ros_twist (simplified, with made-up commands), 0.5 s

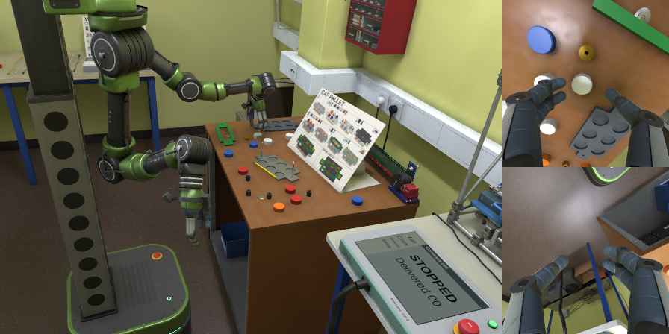R 207 -467 116, 16 0 -99, 55 83 9, 50, tips 0 -34 146, 12 33 146, -12 33 146. L 683 259 59, 0 -3 -100, -18 98 -3, 57, tips 0 38 146, 12 -36 147, -12 -36 147. Base. Camera -9 -1296 826, 34 79 -50, 93 -38 4

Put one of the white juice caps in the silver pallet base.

right_twist: {linear: {x: 0.000, y: 0.000, z: 0.000}, angular: {x: 0.00, y: 0.00, z: 0.00}}
right_gripper: {position: 0.050}
right_thumb: {thumb_x: 0.000, thumb_y: 0.000, thumb_z: 0.000}
right_index: {index_x: 0.000, index_y: 0.000, index_z: 0.000}
right_middle: {middle_x: 0.000, middle_y: 0.000, middle_z: 0.000}
left_twist: {linear: {x: 0.008, y: -0.003, z: -0.009}, angular: {x: 0.00, y: 0.00, z: 0.00}}
left_gripper: {position: 0.058}
left_thumb: {thumb_x: 0.000, thumb_y: 0.000, thumb_z: 0.000}
left_index: {index_x: 0.000, index_y: 0.000, index_z: 0.000}
left_middle: {middle_x: 0.000, middle_y: 0.000, middle_z: 0.000}
cmd_vel: {linear: {x: 0.000, y: 0.000}, angular: {z: 0.000}}
